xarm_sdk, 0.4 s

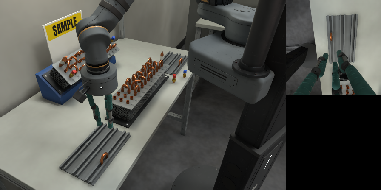R 223 450 160, 0 -1 -100, 42 91 -1, 31. Base. Camera -292 692 678, 64 -49 -60, -61 -79 0
arm.set_servo_cartesian([222.8, 450.0, 160.3, -179.4, 0.2, 155.4])
arm.set_gripper_position(204)
base.move(0.0, 0.0, 0.0)

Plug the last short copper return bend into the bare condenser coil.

arm.set_servo_cartesian([200.8, 472.3, 88.9, -180.0, -0.2, 145.3])
base.move(-0.2, -0.1, 0.0)
